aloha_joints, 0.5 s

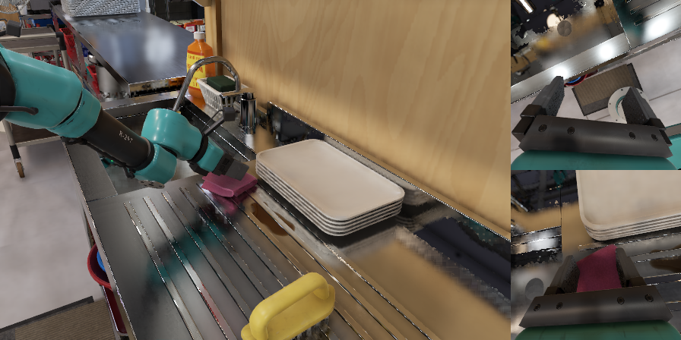R joints -11 62 83 -132 26 -55, 870 -10 899, 80 3 -59, 4 -100 0, 60. L joints -1 6 128 141 -18 -2, 469 199 1061, 53 -11 -84, -48 -86 -18, 94. Camera 549 -742 1337, 40 77 -49, 89 -45 1
[-0.024, 0.099, 2.237, 2.452, -0.314, -0.027, 1.00, -0.190, 1.079, 1.451, -2.310, 0.453, -0.966, 0.64]

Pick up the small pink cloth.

[-0.024, 0.099, 2.237, 2.452, -0.314, -0.027, 1.00, -0.181, 1.098, 1.445, -2.344, 0.458, -0.937, 0.64]
